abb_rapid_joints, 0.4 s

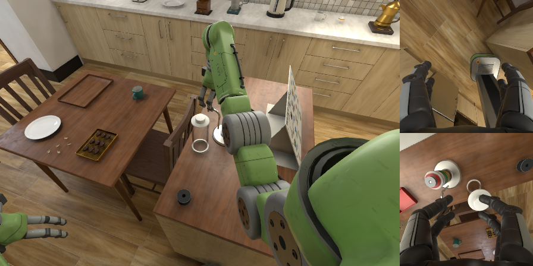R joints 18 29 64 21 119 150 -15, 601 -360 282, 2 1 -100, -43 90 0, 48, tips 19 -32 147, 18 32 146, -18 32 146, -18 -32 146. L joints 18 -37 95 58 69 -158 141, 416 307 202, 0 0 -100, 0 -100 0, 126, tips 18 74 147, 18 -74 147, -18 -74 147, -18 74 147. Torso joints 836. Base. Head -28 50. Camera 102 -37 799, 57 -30 -77, -47 -88 0
T_ROB_R: MoveAbsJ [17.8,29.0,64.3,21.2,118.9,150.3,-14.7], vmax, fine, tool0;
T_ROB_R: g_MoveTo 47.9;
T_ROB_R: Set_thumb [18.8,-32.3,147.1];
T_ROB_R: Set_index [18.4,31.6,146.1];
T_ROB_R: Set_middle [-18.4,32.3,146.3];
T_ROB_R: Set_ring [-18.4,-32.0,146.3];
T_ROB_L: MoveAbsJ [18.2,-36.6,94.9,58.3,68.9,-158.2,140.6], vmax, fine, tool0;
T_ROB_L: g_MoveTo 126.1;
T_ROB_L: Set_thumb [18.4,74.0,146.6];
T_ROB_L: Set_index [18.4,-74.1,146.5];
T_ROB_L: Set_middle [-18.4,-74.1,146.5];
T_ROB_L: Set_ring [-18.4,74.1,146.5];
Set_torso [836.1];
Set_base [0.0,0.0,0.0];
Set_head [-28.0,49.9];

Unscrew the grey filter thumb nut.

T_ROB_R: MoveAbsJ [19.6,29.1,63.1,22.6,119.6,149.3,14.6], vmax, fine, tool0;
T_ROB_R: g_MoveTo 47.8;
T_ROB_R: Set_index [18.4,32.1,146.1];
T_ROB_R: Set_middle [-18.4,33.0,146.2];
T_ROB_L: MoveAbsJ [18.2,-36.7,95.5,57.9,69.1,-158.5,140.9], vmax, fine, tool0;
Set_torso [833.9];
Set_base [-0.2,-0.1,0.0];
Set_head [-27.9,49.9];
